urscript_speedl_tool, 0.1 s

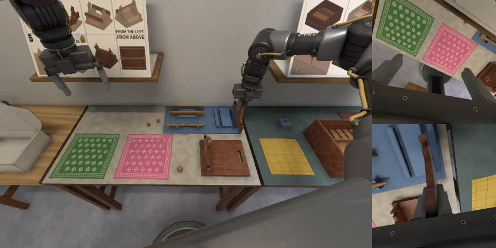R 259 491 512, 1 100 0, 100 -1 -1, 12. L -316 295 397, 0 100 0, 97 0 26, 110. Base. Head -15 50. Camera 647, 0 77 64, 100 0 0

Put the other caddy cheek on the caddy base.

speedl(in_tool([-0.167, -0.005, 0.005, 0.00, 0.00, 0.00]), a=5) # right
rq_move(253) # right
speedl(in_tool([0.000, 0.000, 0.000, 0.00, 0.00, 0.00]), a=5) # left
rq_move(0) # left
set_base([0.000, 0.000, 0.00])
set_head([0.00, 0.00])
